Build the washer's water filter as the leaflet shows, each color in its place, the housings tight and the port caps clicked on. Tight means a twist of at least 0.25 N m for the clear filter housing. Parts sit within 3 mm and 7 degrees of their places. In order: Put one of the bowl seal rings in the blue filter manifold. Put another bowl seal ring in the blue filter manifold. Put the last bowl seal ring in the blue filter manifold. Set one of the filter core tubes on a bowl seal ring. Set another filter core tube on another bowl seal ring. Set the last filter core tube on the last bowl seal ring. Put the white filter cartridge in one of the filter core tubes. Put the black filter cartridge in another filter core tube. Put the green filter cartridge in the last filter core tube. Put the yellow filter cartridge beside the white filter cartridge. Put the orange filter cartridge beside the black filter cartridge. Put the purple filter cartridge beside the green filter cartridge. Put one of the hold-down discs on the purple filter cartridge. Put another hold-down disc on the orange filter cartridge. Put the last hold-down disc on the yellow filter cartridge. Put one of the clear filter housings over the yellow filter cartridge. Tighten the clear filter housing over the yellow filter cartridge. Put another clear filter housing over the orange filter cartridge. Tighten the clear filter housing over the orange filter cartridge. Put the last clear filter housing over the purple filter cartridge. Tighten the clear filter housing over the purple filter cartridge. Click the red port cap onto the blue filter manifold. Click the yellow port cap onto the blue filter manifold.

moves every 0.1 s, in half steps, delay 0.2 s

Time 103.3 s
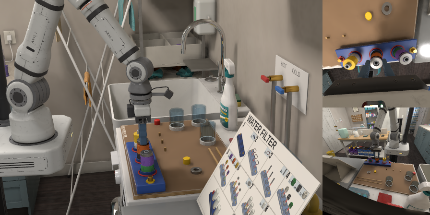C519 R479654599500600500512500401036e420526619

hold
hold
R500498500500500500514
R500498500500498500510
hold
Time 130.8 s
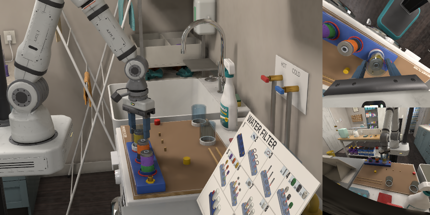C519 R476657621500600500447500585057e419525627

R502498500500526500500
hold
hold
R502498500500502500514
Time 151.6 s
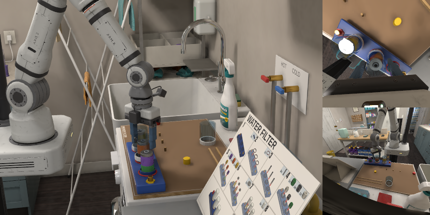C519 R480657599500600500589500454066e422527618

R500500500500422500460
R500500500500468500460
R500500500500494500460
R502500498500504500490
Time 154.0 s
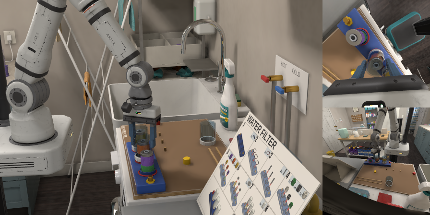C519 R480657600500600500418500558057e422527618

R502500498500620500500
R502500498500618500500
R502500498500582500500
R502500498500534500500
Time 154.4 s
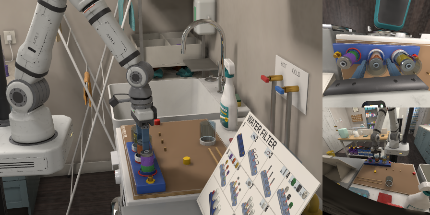C519 R480657599500600500493500600057e422527618

hold
hold
R502500498500502500514
R502500498500502500509
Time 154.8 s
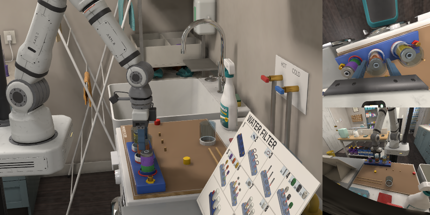C519 R480657599500600500507500600057e422527618

hold
hold
hold
hold
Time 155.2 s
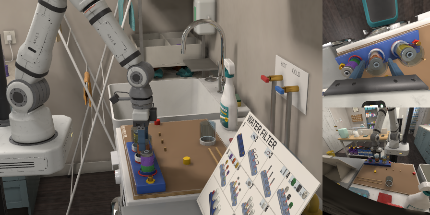C519 R480657599500600500507500600066e422528618

R500500500500482500500
R500500500500436500500
R500500500500398500500
R500498500500384500500
R500498500500382500500
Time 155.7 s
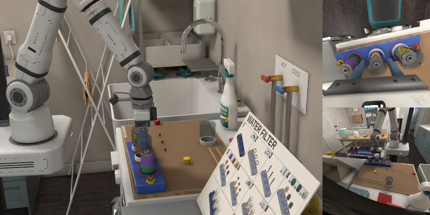C519 R480657599500600500476500597066e422528618

R500500500500382500500
R500500500500382500500
R500500500502382500500
R500500500500382500500
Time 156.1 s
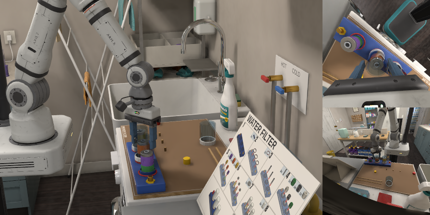C519 R480657599500600499410500543066e422527618

R500500500500382500500
R500500502500382500500
R500500500500382500500
R500500500500382500500
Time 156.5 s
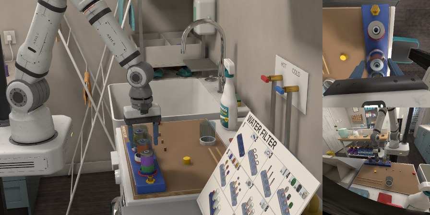C519 R480657599500600500410500457066e422527618

R500498500500382500500
R498498500500382500500
R498500500500382500500
R500500500500382500500
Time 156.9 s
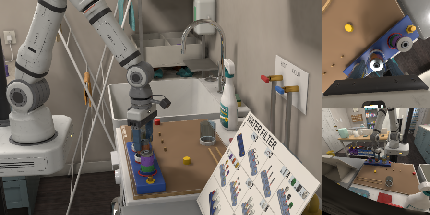C519 R479657599501600500476500403066e422527618

R500500500498382500500
R500500500498382500500
R500500500500382500500
R500500500500382500500
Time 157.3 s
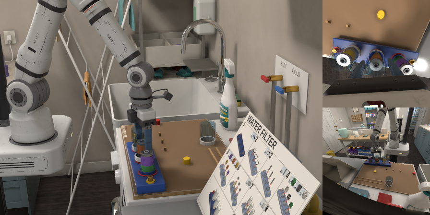C519 R479657599500600500561500420066e422527618

R500500500500382500500
R500498500500400500460
R500500500500446500460
R500500500500484500460
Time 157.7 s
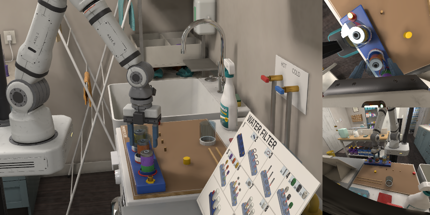C519 R480657599500600500600500495066e422527618

R500500500500498500460
R502500500500500500490
R502500500500502500490
R502500500500520500490
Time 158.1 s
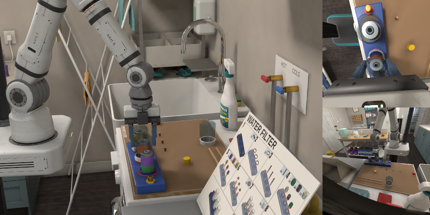C519 R480657599500600500599500511058e422528618

R502500500500564500500
R502500498500602500500
R502500498500618500500
R502500498500622500500
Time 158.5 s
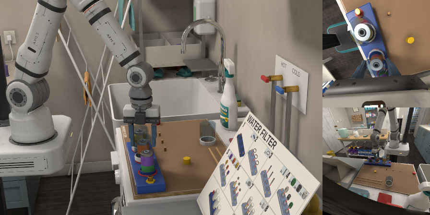C519 R479657599500600501595500469057e422528618

R502500498500622500500
R502500498500620500500
R502500498500620500500
R502498498500620500500
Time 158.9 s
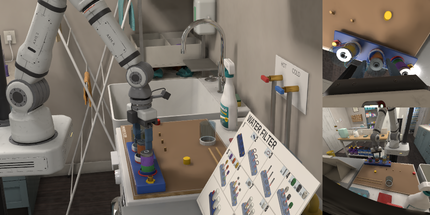C519 R479657599500600500536500407057e422527618

R502498498500620500500
R502498498500620500500
R502498498500620500500
R502498498500622500500
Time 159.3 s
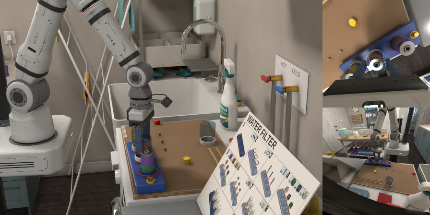C519 R479657599500600500450500413057e422527618

R502498498500622500500
R502498498500620500500
R502498498500620500500
R502498498500620500500
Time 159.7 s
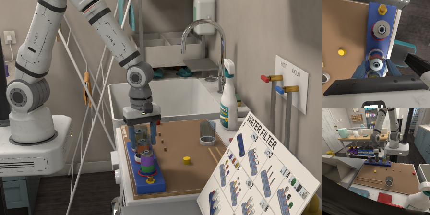C519 R479657600500600500401500484057e422527618

R502498498500620500500
R502498498500620500500
R502498498500622500500
R502498498500622500500
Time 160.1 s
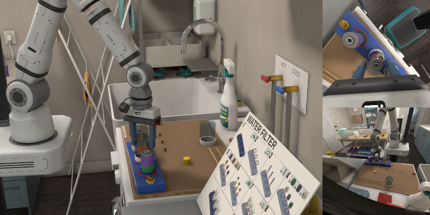C519 R480657600500600500425500566057e422528618

R502498498500620500500
R502498498500602500500
R502498498500558500500
hold
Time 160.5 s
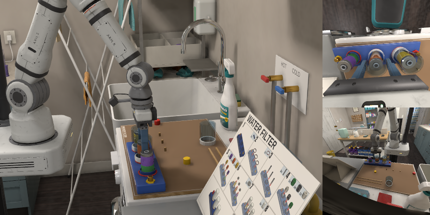C519 R480657599500600500499500600057e422528618

hold
R502498498500500500514
R502498498500502500509
hold
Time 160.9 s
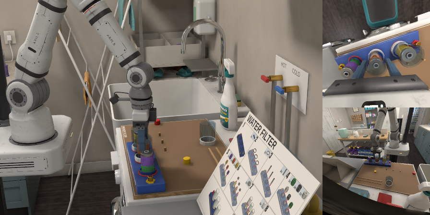C519 R480657599500600500507500600057e423528618

R500500500500500500500
R500500502500496500500
R500500500500462500500
R500500500500416500500
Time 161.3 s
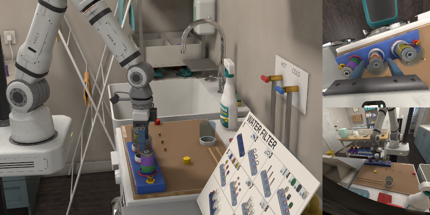C519 R480657599500600500506500600066e423528618

R498500500500392500500
R498498500500386500500
R500498500500384500500
R500500500500384500500
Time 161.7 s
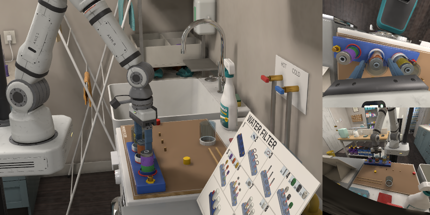C519 R480657599500600500439500579066e422528618

R500500500500386500500
R500500500500386500500
R500500500500384500500
R500500500500384500500
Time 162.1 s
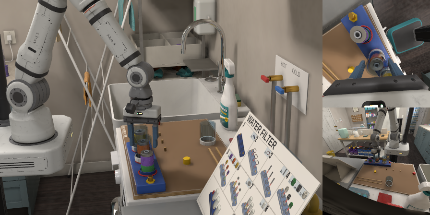C519 R480657599500600499400500504066e422528618

R500498500500386500500
R500498500500386500500
R500500500500384500500
R500500500500384502500
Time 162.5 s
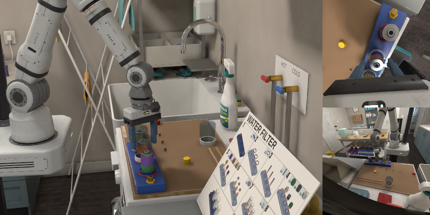C519 R480657599501600500432500427066e422527618

R500500500500386502500
R500500500500386500500
R498500500500386500500
R498500500500388500460
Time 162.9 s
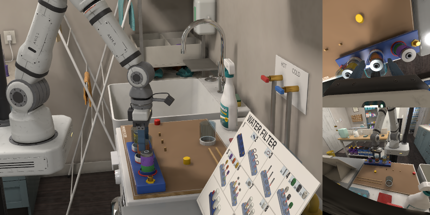C519 R480657599500600500512500401066e423528618

R500500500500424500460
R500500500500468500460
R502500498500494500460
R502500498500504500490
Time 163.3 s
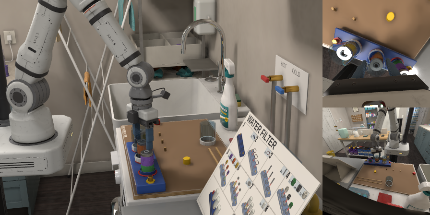C519 R479657599500600500563500422056e422528618

R502500498500538500490
R502500498500580500490
R502500498500604500500
R502500498500610500500
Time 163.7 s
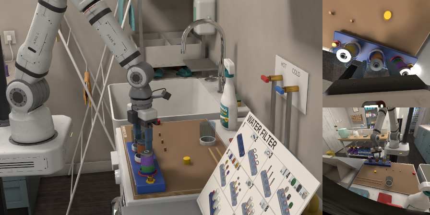C519 R479657599500600500539500408056e422528618

R502500498500612500500
R502500498500612500500
R502500498500610500500
R502500500500610500500
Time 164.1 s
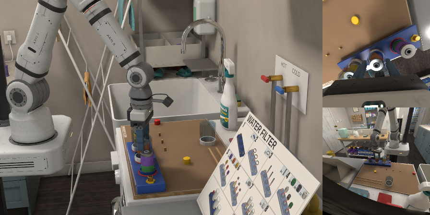C519 R479657599500600500459500409056e423528618

R502500500500612500500
R502500500500612500500
R502500500500612500500
R502500500500610500500
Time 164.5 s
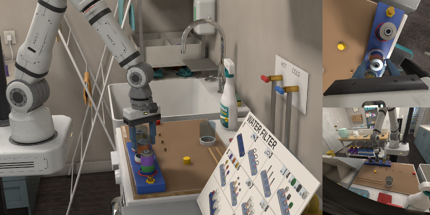C519 R479657600500600500406500467056e422528618

R502500500500610500500
R502500500500612502500
R502500500500612502500
R502500500500610500500
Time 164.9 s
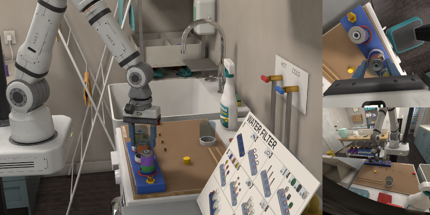C519 R480657600500600500411500546056e422528618

R502500500500598500500
R502500500500582500500
R502500500500562500500
R502500500500544500500
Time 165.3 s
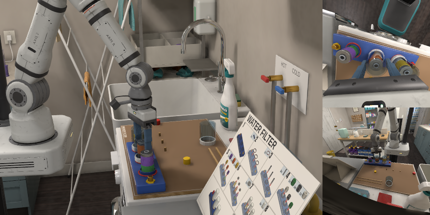C519 R480657599500600500463500593056e422528618

R502500500500526500500
hold
hold
R502500498500508500514
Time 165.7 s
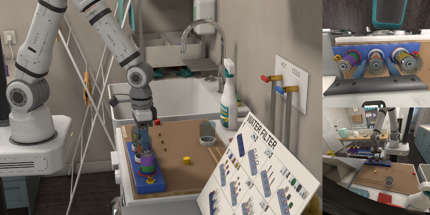C519 R480657599500600500480500598056e423528618

R502500498500508500511
hold
R498500500
R498498502
R500484500
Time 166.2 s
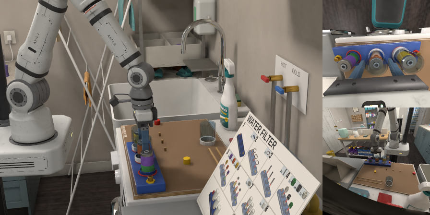C519 R480657599500600500482500598067e423528618

R500466498
R500440500500498500500
R503418505500494500505
R519420516500470500500
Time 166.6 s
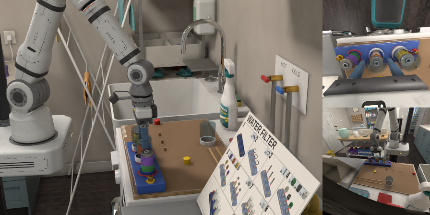C519 R480652599500600500483500599067e417525620

R538438532500438500500
R563466552500414500500
R578488569500400500497
R586500579500394502500
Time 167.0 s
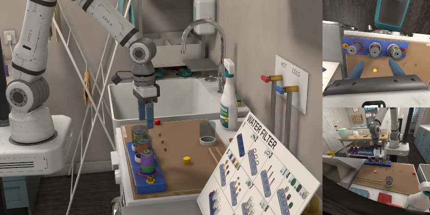C519 R486637604500600500453500588072e414524624

R590502579502394500500
R590502579502394500500
R590504577500394500500
R590518577500392498500
